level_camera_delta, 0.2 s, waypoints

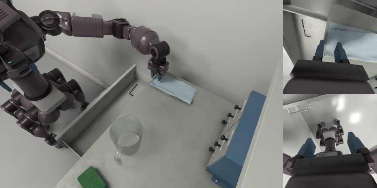R -431 429 388, 0 100 0, -59 0 -81, 94. L 82 656 603, -1 100 0, 85 1 -53, 32. Camera 1565, 0 81 59, 100 1 0

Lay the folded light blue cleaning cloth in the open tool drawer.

R500500500 L500509500500500501500
